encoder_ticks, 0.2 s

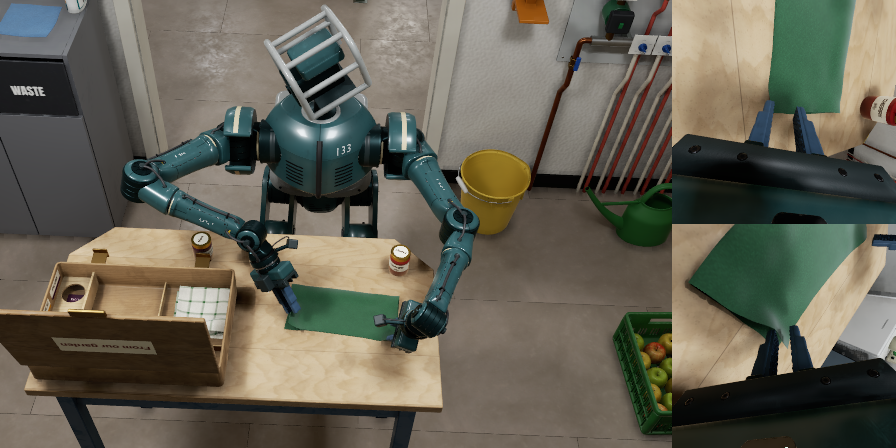R joints 109 43 -110 118 76 -43 -65, 477 -53 38, 43 47 -77, 37 69 62, 16. L joints 91 26 -84 48 112 -111 -73, 536 195 38, -42 -27 -87, -90 25 35, 26. Torso joints 254. Base. Camera 1552 27 1586, -66 1 -75, -2 100 3
3285,2533,801,3393,2918,1555,1309,16,3080,2340,1088,2592,3326,787,1213,26,254,0,0,2048

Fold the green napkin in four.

3305,2550,806,3408,2957,1526,1300,16,3095,2317,1090,2541,3320,764,1191,26,254,0,0,2048
